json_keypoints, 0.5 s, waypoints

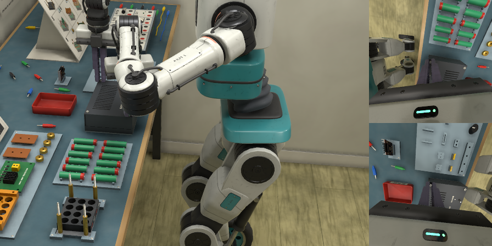R 434 -48 80, 0 0 -100, -100 7 0, 8. L 325 151 80, 0 0 -100, 97 26 0, 7. Base. Camera 178 1660 984, -1 -85 -53, -100 -1 4
{"right": {"points": [434.0, -48.2, 199.9, 447.4, -49.4, 79.9, 419.7, -47.3, 80.0]}, "left": {"points": [324.4, 151.3, 199.8, 338.0, 154.5, 79.8, 311.5, 147.4, 79.8]}, "base": [0.0, 0.0, 0.000]}

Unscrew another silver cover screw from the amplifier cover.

{"right": {"points": [434.4, -49.1, 199.9, 439.6, -40.2, 79.9, 429.7, -57.9, 79.9]}, "left": {"points": [324.6, 151.4, 200.9, 326.6, 161.0, 80.9, 323.0, 141.0, 80.9]}}
